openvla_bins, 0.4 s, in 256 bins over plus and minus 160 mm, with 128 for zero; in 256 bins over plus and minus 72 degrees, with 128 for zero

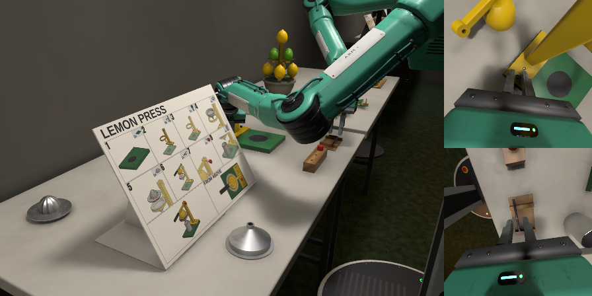R 391 -60 1298, -1 92 39, -88 -19 44, 22. L 19 -56 1325, -2 59 81, 100 -1 4, 16. Base. Camera 500, 0 -92 -39

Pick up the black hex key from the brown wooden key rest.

127 148 130 127 131 129 52 128 128 128 128 128 128 36 128 128 128
